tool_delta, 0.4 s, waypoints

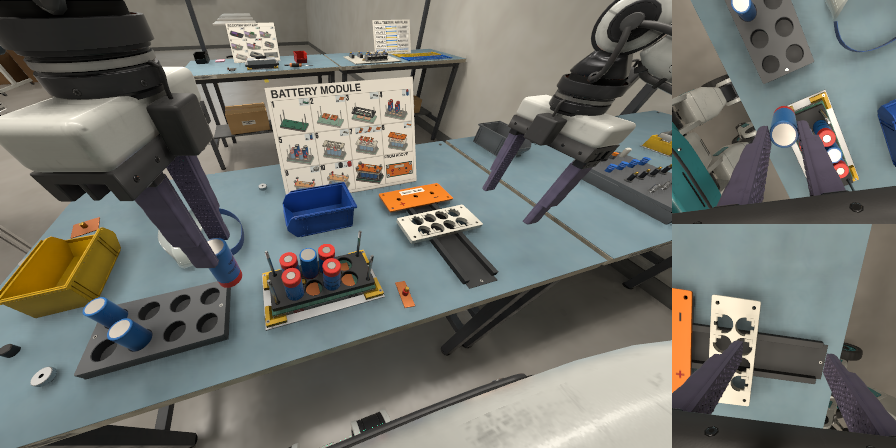R 339 276 340, 0 100 0, 28 0 -96, 92. L -150 208 172, -1 100 0, -2 0 100, 31. Base. Camera 426, 0 71 70, 100 0 0

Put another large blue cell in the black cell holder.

R500501500500500499500 L410517498500500499490 B500500500
